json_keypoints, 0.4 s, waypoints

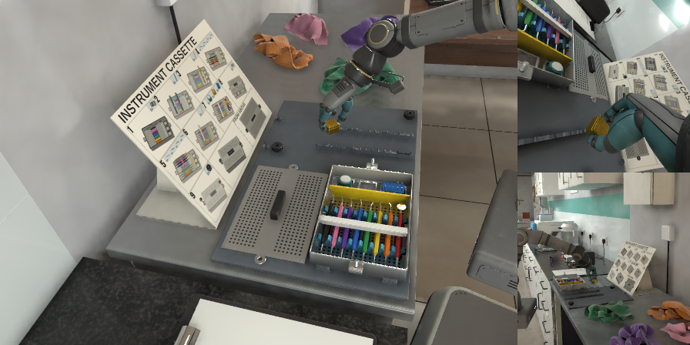R 532 83 79, 18 -7 -98, 51 86 3, 15, tips 13 20 104, 13 58 105, 5 38 52. Base. Camera 189 779 642, 48 -57 -67, -82 -56 -11
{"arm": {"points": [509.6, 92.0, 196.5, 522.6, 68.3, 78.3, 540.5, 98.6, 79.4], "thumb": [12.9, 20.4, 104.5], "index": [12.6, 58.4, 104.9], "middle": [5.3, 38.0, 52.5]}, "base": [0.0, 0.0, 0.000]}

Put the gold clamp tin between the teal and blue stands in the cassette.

{"arm": {"points": [429.8, 160.7, 200.0, 438.7, 138.8, 81.9, 455.9, 149.4, 82.9], "thumb": [13.7, 28.6, 102.9], "index": [13.5, 51.0, 103.3], "middle": [5.3, 38.1, 52.4]}, "base": [0.1, 0.0, 0.000]}
